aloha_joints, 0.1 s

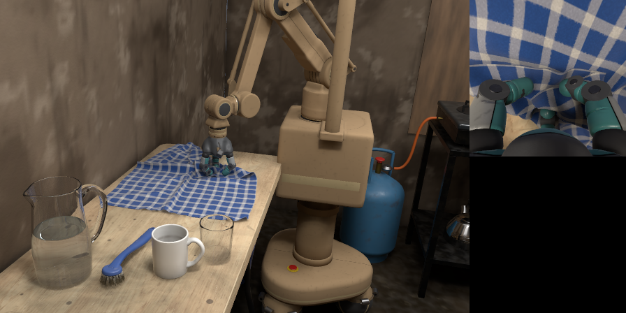R joints -49 49 162 0 90 59, 347 360 21, 0 0 -100, 99 -17 0, 40, tips 0 -32 118, 24 14 118, -28 16 118. Torso joints 64. Camera -14 1713 592, 20 -91 -35, -97 -23 4
[-0.851, 0.856, 2.827, -0.002, 1.568, 1.023, 0.30, 0.000, -0.032, 0.118, 0.024, 0.014, 0.118, -0.028, 0.016, 0.118, 0.064]

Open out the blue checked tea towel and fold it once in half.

[-0.853, 0.798, 2.782, -0.002, 1.568, 1.025, 0.39, 0.000, -0.039, 0.119, 0.032, 0.019, 0.119, -0.034, 0.020, 0.119, 0.064]
